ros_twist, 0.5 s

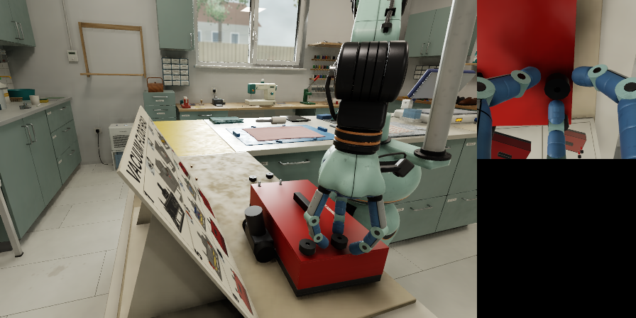R 426 432 104, 0 0 -100, 59 81 0, 36, tips 0 -26 147, 23 13 146, -23 13 147. Base. Camera 690 705 353, -30 -90 -33, -95 31 2

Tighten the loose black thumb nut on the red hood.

twist: {linear: {x: 0.001, y: 0.001, z: 0.000}, angular: {x: 0.00, y: 0.00, z: 2.06}}
gripper: {position: 0.036}
thumb: {thumb_x: 0.000, thumb_y: 0.000, thumb_z: 0.000}
index: {index_x: 0.000, index_y: 0.000, index_z: 0.000}
middle: {middle_x: 0.000, middle_y: 0.000, middle_z: 0.000}
cmd_vel: {linear: {x: 0.000, y: 0.000}, angular: {z: 0.000}}
